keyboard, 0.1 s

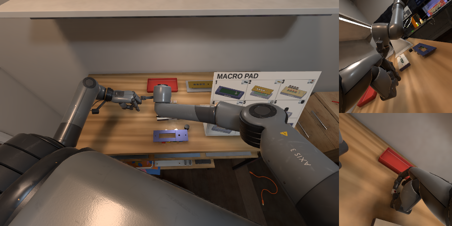R -38 592 477, 0 100 3, 8 -3 100, 3, tips 17 32 108, 25 57 110, 6 45 63, -14 43 57. L -165 545 396, 40 91 4, -91 41 -10, 0, tips 23 -44 81, 23 -47 124, 6 -44 75, -13 -41 67. Head 22 56. Camera 596, 0 83 56, 100 0 0

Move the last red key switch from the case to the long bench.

R> thumb 0 -2 1 index 0 2 1
